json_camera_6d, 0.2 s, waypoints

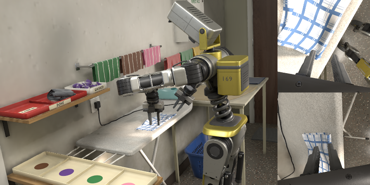R 235 96 1958, -45 75 48, 77 60 -21, 19. L 90 170 1763, 10 96 27, 94 0 -34, 37. Base. Camera 1513, -10 -97 -24
{"right": {"position": [0.235, 0.096, 1.958], "rotation": [0.444, -0.280, 0.851, 0.775, 0.597, -0.208], "gripper": 0.019}, "left": {"position": [0.090, 0.170, 1.763], "rotation": [0.329, -0.290, 0.899, 0.939, 0.003, -0.343], "gripper": 0.037}, "base": [0.000, 0.000, 0.000]}

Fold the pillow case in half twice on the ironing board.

{"right": {"position": [0.216, 0.084, 1.966], "rotation": [0.204, -0.312, 0.928, 0.899, 0.435, -0.051], "gripper": 0.022}, "left": {"position": [0.092, 0.159, 1.770], "rotation": [0.101, -0.313, 0.944, 0.992, -0.038, -0.118], "gripper": 0.032}, "base": [-0.001, 0.000, 0.000]}
